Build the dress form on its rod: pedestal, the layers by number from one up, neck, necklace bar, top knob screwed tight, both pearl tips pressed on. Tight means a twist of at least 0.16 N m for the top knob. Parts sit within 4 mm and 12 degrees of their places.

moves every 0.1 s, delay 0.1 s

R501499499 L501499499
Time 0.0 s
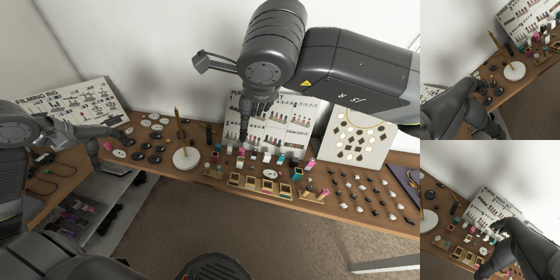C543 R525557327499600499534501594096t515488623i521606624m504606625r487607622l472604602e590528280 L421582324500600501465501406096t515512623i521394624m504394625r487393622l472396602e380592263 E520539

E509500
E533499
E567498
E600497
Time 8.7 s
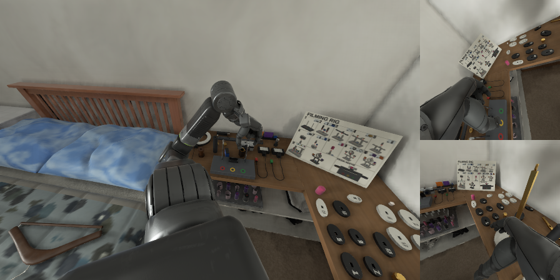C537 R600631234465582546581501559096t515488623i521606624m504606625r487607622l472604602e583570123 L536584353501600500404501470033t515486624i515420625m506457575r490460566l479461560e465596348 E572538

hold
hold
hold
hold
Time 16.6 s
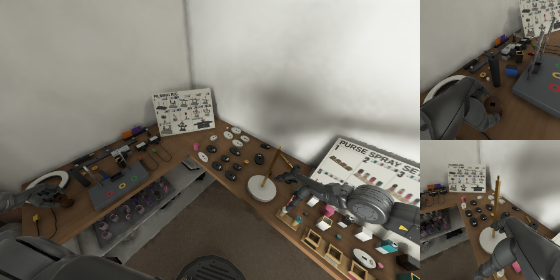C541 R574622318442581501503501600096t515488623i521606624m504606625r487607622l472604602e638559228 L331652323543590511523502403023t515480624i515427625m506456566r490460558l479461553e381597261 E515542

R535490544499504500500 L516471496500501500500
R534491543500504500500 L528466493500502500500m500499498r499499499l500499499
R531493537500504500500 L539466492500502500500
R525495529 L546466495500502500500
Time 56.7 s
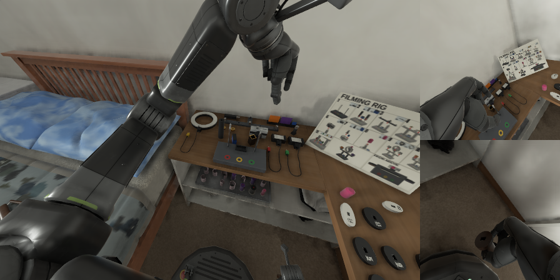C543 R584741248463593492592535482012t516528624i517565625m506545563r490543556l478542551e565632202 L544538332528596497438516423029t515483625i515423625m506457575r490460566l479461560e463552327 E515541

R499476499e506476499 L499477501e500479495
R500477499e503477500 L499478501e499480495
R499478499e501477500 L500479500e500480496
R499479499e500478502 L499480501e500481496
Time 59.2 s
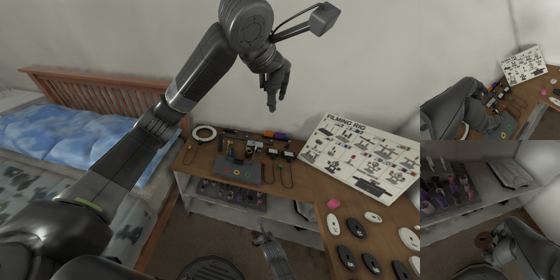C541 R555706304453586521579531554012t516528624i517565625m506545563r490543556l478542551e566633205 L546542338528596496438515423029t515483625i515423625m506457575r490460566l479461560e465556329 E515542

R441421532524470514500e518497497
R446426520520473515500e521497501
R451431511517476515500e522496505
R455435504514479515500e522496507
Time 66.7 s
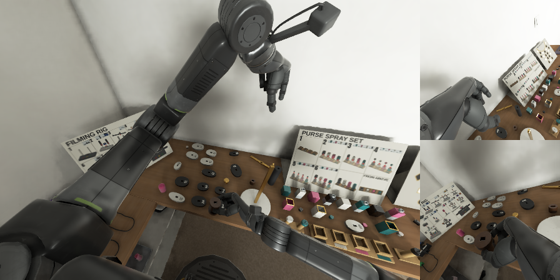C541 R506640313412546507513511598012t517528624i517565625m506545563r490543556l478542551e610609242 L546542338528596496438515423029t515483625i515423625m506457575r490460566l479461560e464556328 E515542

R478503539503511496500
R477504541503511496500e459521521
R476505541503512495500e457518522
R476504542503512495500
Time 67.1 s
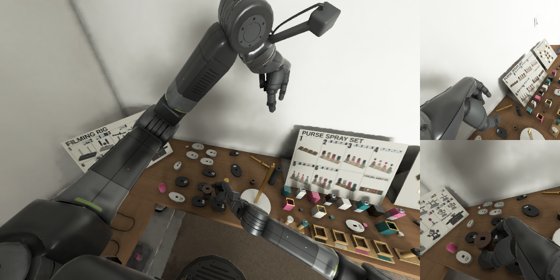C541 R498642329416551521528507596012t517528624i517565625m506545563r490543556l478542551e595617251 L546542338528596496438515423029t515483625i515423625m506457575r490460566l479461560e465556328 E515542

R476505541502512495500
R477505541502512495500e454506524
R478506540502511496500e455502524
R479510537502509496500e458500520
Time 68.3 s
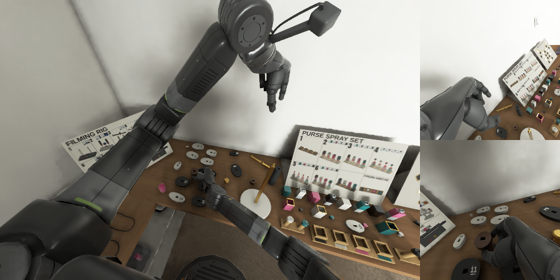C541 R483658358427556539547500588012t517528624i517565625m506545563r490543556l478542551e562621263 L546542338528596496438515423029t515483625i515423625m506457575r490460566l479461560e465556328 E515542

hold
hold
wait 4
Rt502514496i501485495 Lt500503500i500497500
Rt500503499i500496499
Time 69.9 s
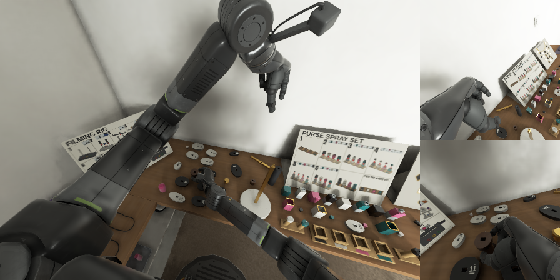C541 R483658358427556539547500588027t516518624i516576626m506544567r490540558l478540553e562621263 L546542338528596496438515423033t515486625i515420625m506457575r490460566l479461560e465556328 E515542

Rt499498500m500500505r500501505l500501504
Rm500499504r500499505l501499504
Ri499500500l501499504
Rm500500501r500500502
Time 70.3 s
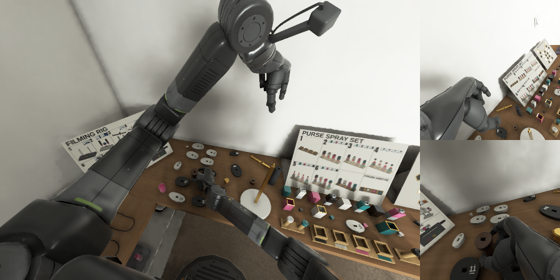C541 R483658358427556539547500588031t515515624i515578626m506543574r490540565l479539559e562621263 L546542338528596496438515423033t515486625i515420625m506457575r490460566l479461560e465556328 E515542

R500499498r500500501
hold
R502499498
R507497496
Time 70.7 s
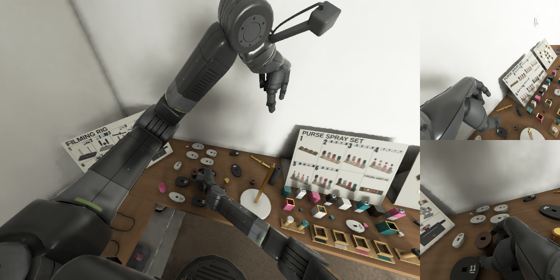C541 R483658357427556539547500588031t515515624i515578626m506544574r490540566l479539559e562621263 L546542338528596496438515423033t515486625i515420625m506457575r490460566l479461560e465556328 E515542

R512494493
R516489491
R517483490e524498497
R520473489e530495499
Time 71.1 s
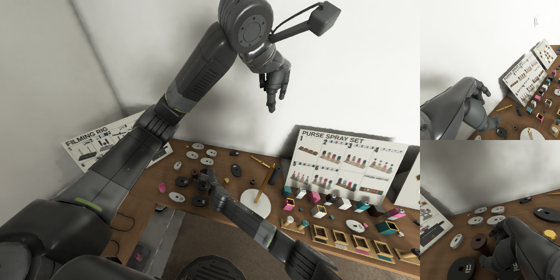C541 R488654354427556539547500588031t515515624i515578626m506544574r490540566l479539559e569621261 L546542338528596496438515423033t515486625i515420625m506457575r490460566l479461560e465556328 E515542

R522463489e533490502
R521453492499498498500e534483509
R519448494498496496500e533477516
R518444494497495495500e532473519
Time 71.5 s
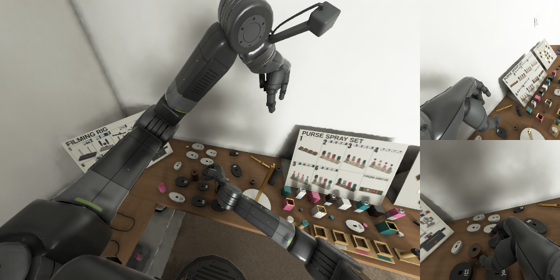C541 R497638351428559537546500589031t515515624i515578626m506544574r490540566l479539559e582616264 L546542338528596496438515423033t515486625i515420625m506457575r490460566l479461560e465556328 E515541

R519445492497496495500e531471518
R521445491498496495500e530469516
R522448490498496495500e529468514
R525447490498495495500
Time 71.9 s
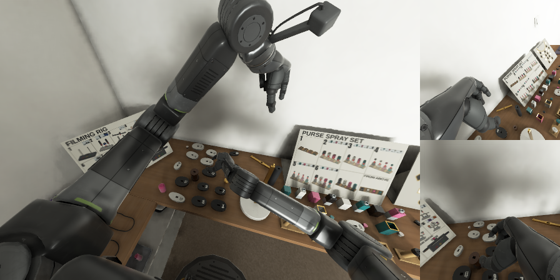C541 R505617347430564531541500591031t515515624i515578626m506544574r490540566l479539559e594604270 L546542338528596496438515423033t515486625i515420625m506457575r490460566l479461560e465556328 E515542

R527449490498495495500 L497502499
R531451490498496495500 L490512502499501499500e479504503
R535455489498496495500 L481523506498502499500e464511504
R540459488498496495500 L472533509497503498500e457523502
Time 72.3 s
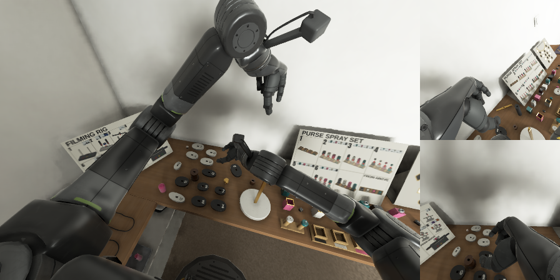C541 R517598343433570526536500593031t515515624i515578626m506544574r490540566l479539559e605591271 L542547339529596495437515424033t515486625i515420625m506457575r490460566l479461560e457558329 E515541

R544464488498496496500 L467540509496503498500
R549472489498496496500 L466544510495503498500
R552481491498496496500e536473468 L466545510496503498500
R554490493499496495500 L465545510496503498500
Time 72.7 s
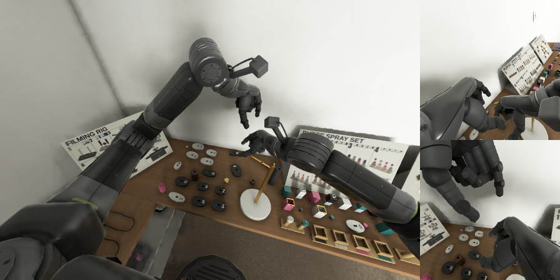C541 R537587339436574520531500595031t515515624i515578626m506544574r490540566l479539559e620579262 L530564343531594488434512426033t515486625i515420625m506457575r490460566l479461560e441573327 E515542

R555499497499497495500 L464543510496503498500
R554508501499497496500 L464543510496503499500
R552515505498497496500 L465543511496503499500
R549520510499497496500 L467544511496503498500
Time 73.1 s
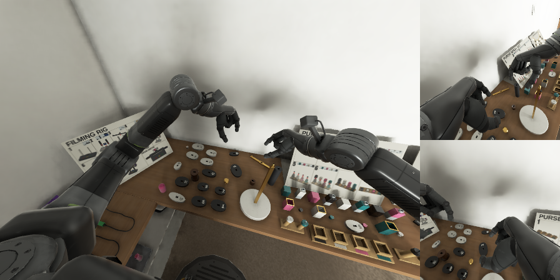C541 R558590339440578516527500596031t515515624i515578626m506544574r490540566l479539559e629575248 L516582348532593482432510428033t515486625i515420625m506457575r490460566l479461560e425586319 E515542

R545521513499497496500 L468545511495503498500
R534519512499498497500 L467545511496503498500
R523514508500498498500 L467545511496503499500
R510508504500499499500 L466545511496503499500
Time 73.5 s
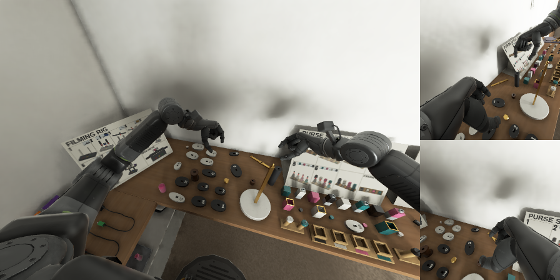C541 R574599344443581513523500597031t515515624i515578626m506544574r490540566l479539559e631575244 L502602353534591474428507431033t515486625i515420625m506457575r490460566l479461560e412594309 E515542

L467544511496503499500
R499499499 L466543511496502498500
L465544511496502498500
L466543512496503499500
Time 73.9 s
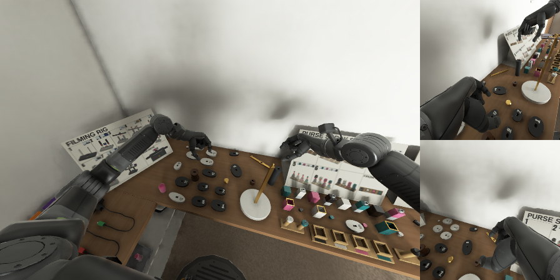C541 R574599344443581513523500597031t515515624i515578626m506544574r490540566l479539559e631575244 L490618357535588469426505432033t515486625i515420625m506457575r490460566l479461560e406598301 E515542

L467543513496503499500
L469542512496503499500
L471539510496502499500
L476531507497502499500
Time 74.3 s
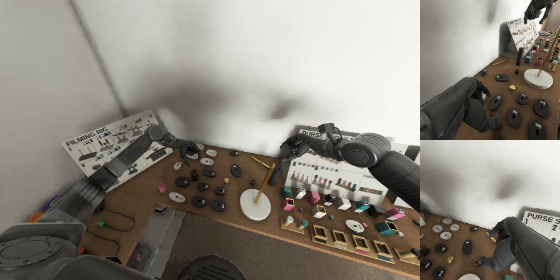C541 R574599344443581513523500597031t515515624i515578626m506544574r490540566l479539559e631575244 L478635362535586462424502435033t515486625i515420625m506457575r490460566l479461560e406601298 E515542

L483521505
L491510502499501500500
hold
hold
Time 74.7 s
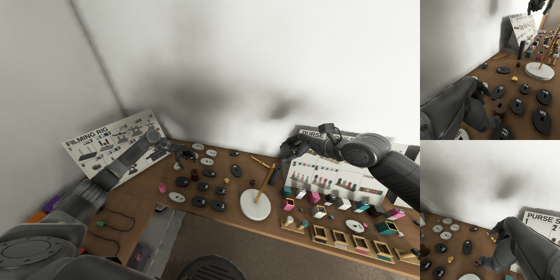C541 R574599344443581513523500597031t515515624i515578626m506544574r490540566l479539559e631575244 L473641363535584460423502436033t515486625i515420625m506457575r490460566l479461560e407602298 E515542

hold
hold
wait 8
L507506496
L514514492
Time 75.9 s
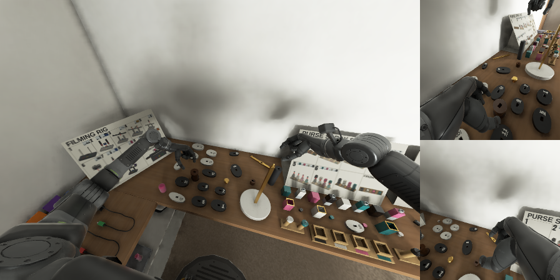C541 R574599344443581513523500597031t515515624i515578626m506544574r490540566l479539559e631575244 L473641363535585460423501436033t515486625i515420625m506457575r490460566l479461560e407602298 E515542

L517521490
L514522491501501500500
L508521495
L503517498
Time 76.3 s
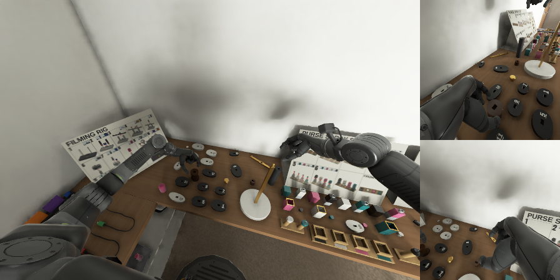C541 R574599344443581513523500597031t515515624i515578626m506544574r490540566l479539559e631575244 L479650360535585460422502437033t515486625i515420625m506457575r490460566l479461560e410606297 E515542

L500510499
hold
L499500499
hold
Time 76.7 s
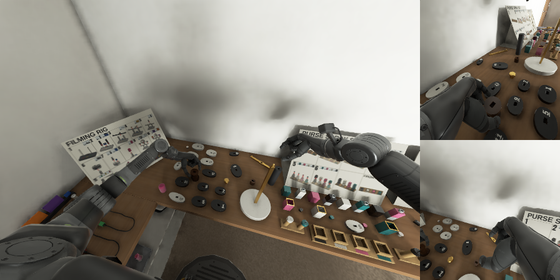C541 R574599344443581513523500597031t515515624i515578626m506544574r490540566l479539559e631575244 L479653360535585460422502437033t515486625i515420625m506457575r490460566l479461560e411607296 E515542

hold
Lt500494500i500505500
hold
Lt500494500i500505500
Lt500495500i500505500
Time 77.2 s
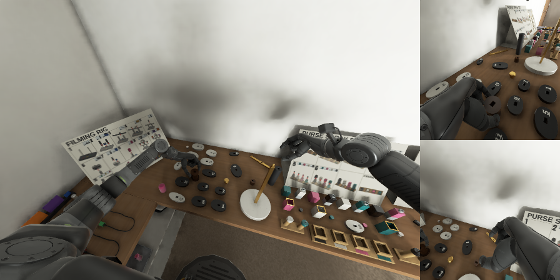C541 R574599344443581513523500597031t515515624i515578626m506544574r490540566l479539559e631575244 L479653360535585460422502437026t515481625i515424625m506457575r490460566l479461560e411607296 E515542

Li501504500m500500499
Lt501488498i502512498m500500497r500499498l500499498
Lt502479495i503520495r500500497l500500497
Lt502477494i502522494m500500497r500500497l501500497
Lt502476494i502524494m500500497r500500497l501500497
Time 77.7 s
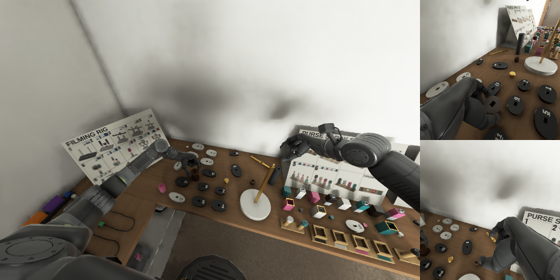C541 R574599344443581513523500597031t515515624i515578626m506544574r490540566l479539559e631575244 L479653360535585460422502437023t515479625i516426625m507457572r490460564l479461557e411607296 E515542

Lm500500497r500500497
Lm500500497r500500497l500500498
Lm500500497r500500497l500500498
hold
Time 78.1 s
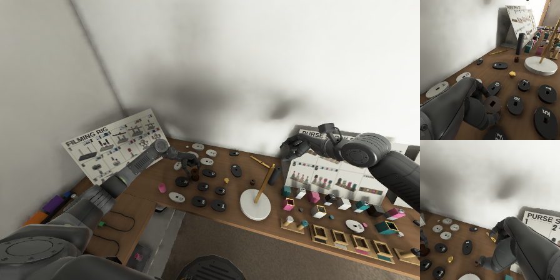C541 R574599344443581513523500597031t515515624i515578626m506544574r490540566l479539559e631575244 L479653360535585460422502437023t515479625i514426625m507456567r490460559l479461554e411607296 E515542

Li504523494m500500497r500499497l500499498
L501491498
L503477497500499500500
L510462495500498500500m500499498r499499499l500499499
L520452493500497500500
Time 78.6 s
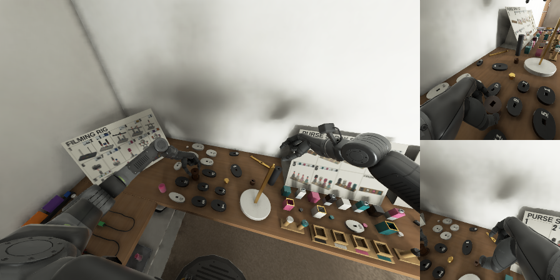C541 R574599344443581513523500597031t515515624i515578626m506544574r490540566l479539559e631575244 L480648359535585460423502436023t515479625i515426625m507456565r490459557l479460552e409605296 E515542

L529448490500496500500
L534448488500496500500r500498499l500499499
L538450486500496500500
L540454485500496500500
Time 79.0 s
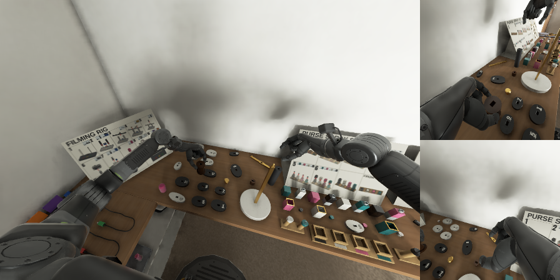C541 R574599344443581513523500597031t515515624i515578626m506544574r490540566l479539559e631575244 L492628356537585462426502432023t515479625i515426625m507455563r490457556l478458551e409602300 E515542

L542457485499496499500
L542459484499496499500
L542459484500495500500
L542459483500495500500
